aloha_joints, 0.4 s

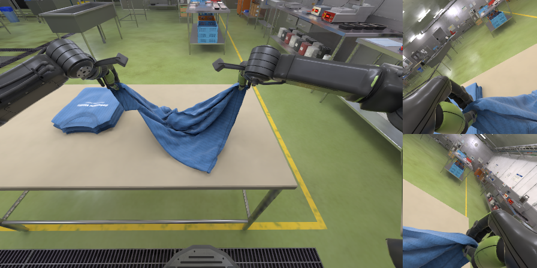R joints 105 35 -97 97 -133 73 -101, 629 -150 1042, 33 -5 -94, 93 -15 33, 0, tips 17 44 121, 21 60 126, 4 58 124, -13 54 122, -28 56 110. L joints 91 55 -77 95 48 -71 56, 627 319 1043, 29 5 -96, -93 -23 -29, 0, tips 17 -46 121, 20 -61 126, 5 -59 125, -12 -53 122, -27 -55 109. Torso joints 363. Base. Head 0 46. Camera 104 1 1333, 69 0 -72, 0 -100 0
[1.588, 0.956, -1.337, 1.657, 0.846, -1.237, 0.983, 0.00, 0.017, -0.046, 0.121, 0.020, -0.061, 0.126, 0.005, -0.059, 0.125, -0.012, -0.053, 0.122, -0.027, -0.055, 0.109, 1.827, 0.618, -1.692, 1.690, -2.319, 1.275, -1.769, 0.00, 0.017, 0.044, 0.121, 0.021, 0.060, 0.126, 0.004, 0.058, 0.124, -0.013, 0.054, 0.122, -0.028, 0.056, 0.110, 0.363, 0.000, 0.000, 0.000, -0.001, 0.801]

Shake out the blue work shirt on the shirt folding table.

[1.659, 1.055, -1.253, 1.784, 0.907, -1.201, 0.859, 0.00, 0.019, -0.067, 0.110, 0.020, -0.042, 0.118, 0.005, -0.050, 0.121, -0.012, -0.054, 0.122, -0.027, -0.055, 0.109, 1.911, 0.845, -1.593, 1.836, -2.264, 1.226, -1.967, 0.00, 0.019, 0.066, 0.110, 0.020, 0.041, 0.118, 0.004, 0.051, 0.121, -0.013, 0.055, 0.122, -0.028, 0.055, 0.110, 0.363, 0.000, 0.000, 0.000, -0.001, 0.801]
